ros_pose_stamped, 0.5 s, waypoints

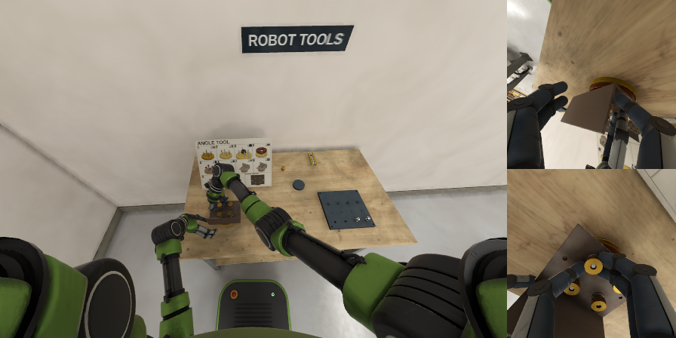R 509 180 69, 0 0 -100, 76 -65 0, 15, tips 0 -16 144, 12 19 146, -12 14 146. L 393 210 86, 17 -61 -77, 76 58 -29, 69, tips 0 44 145, 12 -42 146, -12 -42 147. Base. Head 0 52. Camera 108 2 887, 62 0 -78, 0 -100 0
right_pose: {position: {x: 0.5091, y: 0.1802, z: 0.0686}, orientation: {x: -0.907, y: -0.420, z: 0.001, w: 0.000}}
right_gripper: {position: 0.0148}
right_thumb: {thumb_x: 0.0000, thumb_y: -0.0156, thumb_z: 0.1444}
right_index: {index_x: 0.0115, index_y: 0.0186, index_z: 0.1463}
right_middle: {middle_x: -0.0115, middle_y: 0.0141, middle_z: 0.1460}
left_pose: {position: {x: 0.3928, y: 0.2102, z: 0.0865}, orientation: {x: 0.375, y: 0.864, z: -0.260, w: 0.213}}
left_gripper: {position: 0.0694}
left_thumb: {thumb_x: 0.0000, thumb_y: 0.0442, thumb_z: 0.1455}
left_index: {index_x: 0.0115, index_y: -0.0423, index_z: 0.1465}
left_middle: {middle_x: -0.0115, middle_y: -0.0423, middle_z: 0.1465}
base: {forward: 0.0000, left: 0.0000, turn_left: 0.000}
head: {pan: 0.001, tilt: 0.901}

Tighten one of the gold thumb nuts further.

right_pose: {position: {x: 0.5100, y: 0.1815, z: 0.0695}, orientation: {x: -0.954, y: -0.299, z: 0.003, w: -0.001}}
right_gripper: {position: 0.0002}
right_thumb: {thumb_x: 0.0000, thumb_y: 0.0106, thumb_z: 0.1303}
right_index: {index_x: 0.0115, index_y: -0.0055, index_z: 0.1362}
right_middle: {middle_x: -0.0115, middle_y: -0.0069, middle_z: 0.1360}
left_pose: {position: {x: 0.3930, y: 0.2102, z: 0.0864}, orientation: {x: 0.375, y: 0.864, z: -0.260, w: 0.213}}
left_gripper: {position: 0.0693}
left_thumb: {thumb_x: 0.0000, thumb_y: 0.0432, thumb_z: 0.1455}
left_index: {index_x: 0.0115, index_y: -0.0427, index_z: 0.1465}
left_middle: {middle_x: -0.0115, middle_y: -0.0427, middle_z: 0.1465}
base: {forward: 0.0002, left: -0.0001, turn_left: 0.000}
head: {pan: -0.001, tilt: 0.901}
